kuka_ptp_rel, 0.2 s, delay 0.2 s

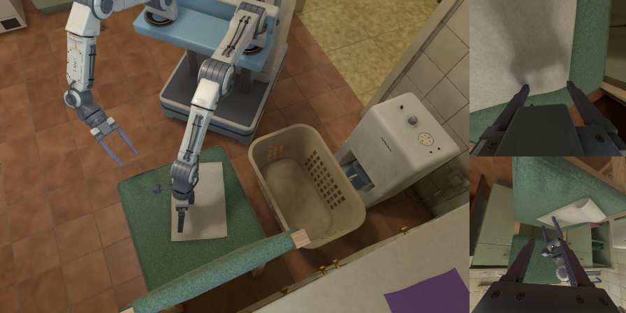R joints 3 54 88 -96 -52 46, 859 -29 656, 36 77 -53, -91 42 0, 52. L joints 1 74 51 0 32 117, 958 192 521, 39 1 -92, 82 46 35, 79. Torso joints 429. Camera 1167 431 1606, -42 -12 -90, -36 93 4

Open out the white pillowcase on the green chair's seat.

L: PTP_REL {A1 -0.22, A2 -0.74, A3 1.16, A4 0.17, A5 4.00, A6 -3.10}
L: GRIP(80.0)
